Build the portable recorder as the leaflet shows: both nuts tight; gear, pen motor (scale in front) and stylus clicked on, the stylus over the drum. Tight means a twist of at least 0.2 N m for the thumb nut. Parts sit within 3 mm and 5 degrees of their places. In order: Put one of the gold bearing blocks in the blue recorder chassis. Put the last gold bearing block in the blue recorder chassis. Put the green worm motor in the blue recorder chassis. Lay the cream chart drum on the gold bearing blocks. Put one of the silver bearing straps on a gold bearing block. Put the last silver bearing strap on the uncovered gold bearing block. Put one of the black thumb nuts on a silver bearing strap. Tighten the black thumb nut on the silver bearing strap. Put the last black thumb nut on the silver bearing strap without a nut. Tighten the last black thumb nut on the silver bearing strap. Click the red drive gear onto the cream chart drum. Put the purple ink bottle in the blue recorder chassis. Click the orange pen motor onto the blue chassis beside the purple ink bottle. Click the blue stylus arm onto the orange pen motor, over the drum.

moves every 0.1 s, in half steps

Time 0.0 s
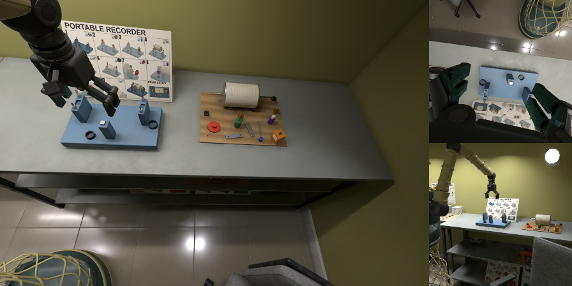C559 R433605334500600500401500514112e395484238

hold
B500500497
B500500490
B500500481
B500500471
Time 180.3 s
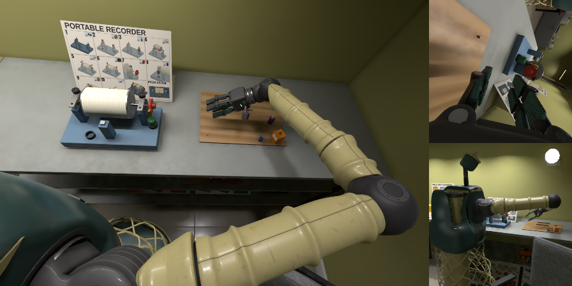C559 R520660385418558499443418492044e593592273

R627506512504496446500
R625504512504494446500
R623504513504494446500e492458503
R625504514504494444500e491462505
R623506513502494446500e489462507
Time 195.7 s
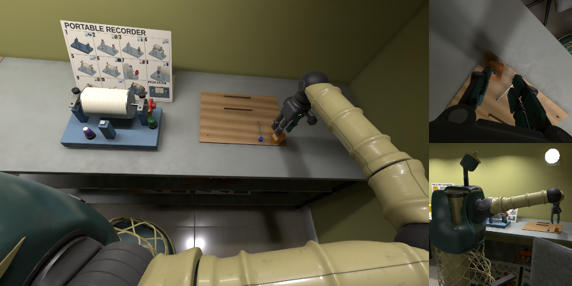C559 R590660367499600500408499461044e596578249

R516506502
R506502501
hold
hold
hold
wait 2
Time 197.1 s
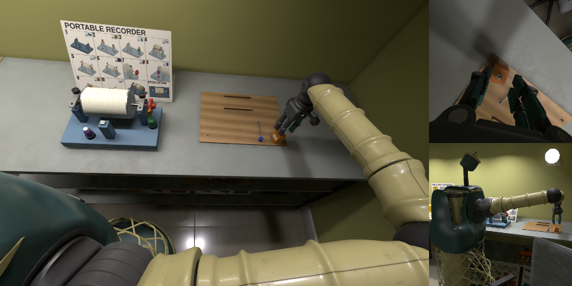C559 R592661367500600500408500461044e596578249

R498516500
R500534502
R500552504500498500500
R500556502
R498548502
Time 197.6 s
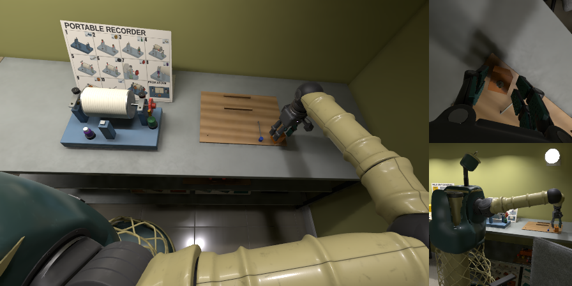C559 R592673368500600500408500461059e596579252

R498528500
R498512500
hold
hold
hold
R500500500500500500460
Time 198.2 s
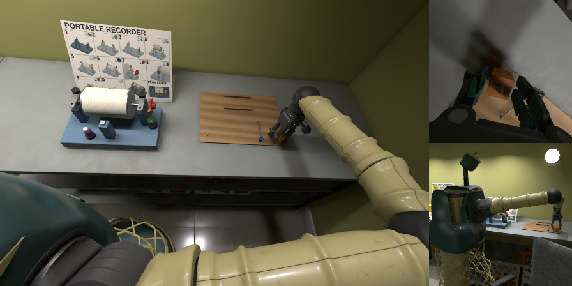C559 R592676368500600500408500461058e596580253

R502500500500500500460
R502498500500500500460
R500498500500500500460e502510496
Re502510496
hold
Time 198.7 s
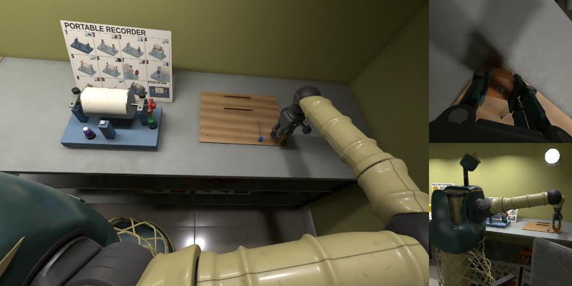C559 R592676368500600500408500461040e596581253

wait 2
R496494500
R494486499
R488466499
R478444498500496500500
R458424497500492500500
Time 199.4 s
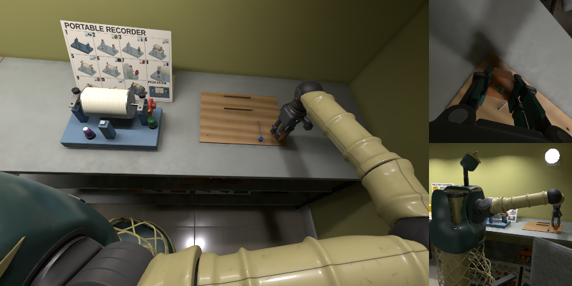C559 R589667367500600500409500459040e596580251

R434418497500488500500
R408430496498482500500e494476497
R388446494498478500500e493478507
R378464493498476500500e492476515
R372474492500476502500e492474521
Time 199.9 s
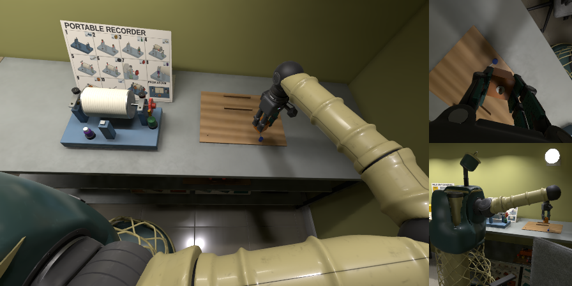C559 R562653366501600500418501443040e594573251

R368482492500474502500e488472533
R366484491500474502500e486470539
R370486492500476502500e481466546
R368486490500474502500e478464552
R368484490500474502500e474462557
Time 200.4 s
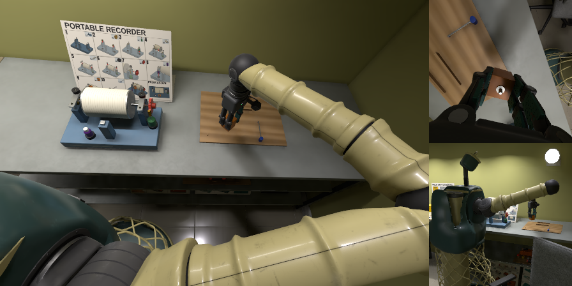C559 R528649363500600500433501425040e590564262

R366484490500474502500e469460565
R366486491500474502500e462458572
R368486494500474502500e458458576
R366486491500474502500e451458581
R368484492500476502500e445460583
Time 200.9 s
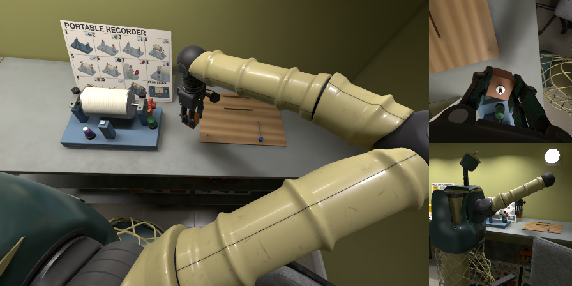C559 R492645360500600500453500412040e579552281

R370484492500476500500e441462584
R370486490500474502500e435464583
R368486490500474502500e428464585
R370486490500474502500e422468584
R366486490500474502500e414470585
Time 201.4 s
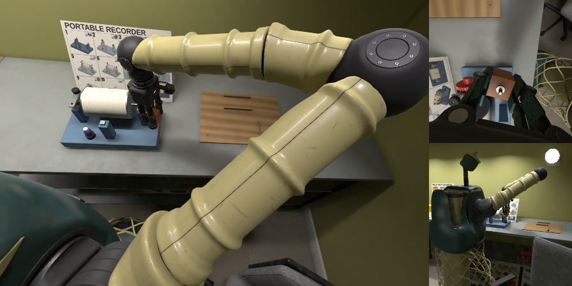C559 R458641358501600500475501403040e560542304

R368486492500476502500e411474581
R368486492500476502500e405478580
R372488492500474502500e403482574
R384496493500476502500e410490567
R400506495500480502500e419498558
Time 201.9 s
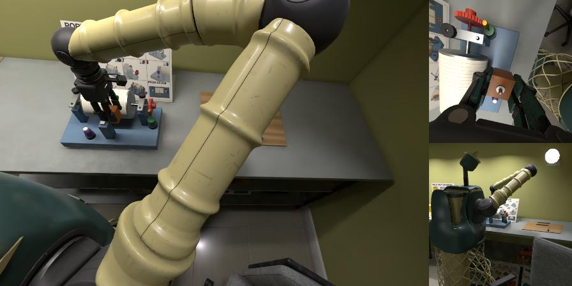C559 R426639356501600500497500400040e535535324

R426512498500486502500e439504544
R452514497500492502500
R476510497500496502500
R492506499
hold
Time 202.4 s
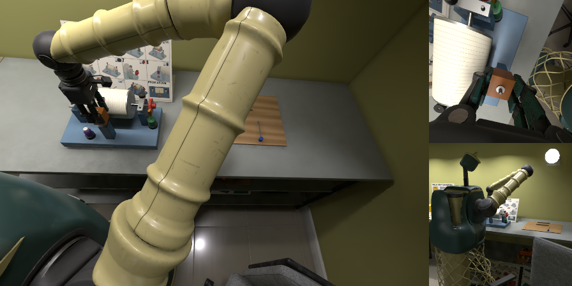C559 R417642355500600500502500400040e525536331

R498500500
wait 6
R500500500
hold
hold
hold
R500500500
